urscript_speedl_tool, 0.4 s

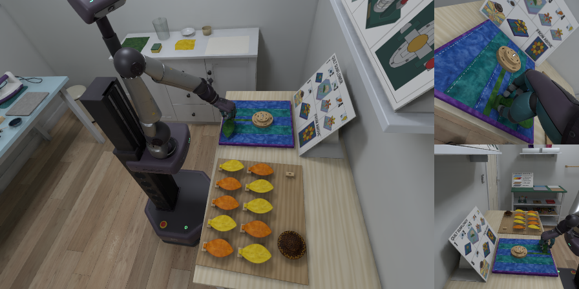R -28 827 832, 5 100 -7, 99 -6 -16, 10, tips 15 29 125, 15 65 126, 7 43 69, -10 41 61, -22 40 54. Base. Camera 883, -9 78 62, 99 11 0

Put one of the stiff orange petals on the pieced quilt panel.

speedl(in_tool([-0.031, 0.019, -0.107, 0.01, -0.01, 0.09]), a=5)
rq_move(229)
set_thumb([0.000, 0.000, 0.000])
set_index([0.000, 0.000, 0.000])
set_middle([-0.001, 0.002, 0.005])
set_ring([0.000, -0.001, 0.009])
set_little([0.002, -0.002, 0.007])
set_base([0.000, 0.000, 0.000])
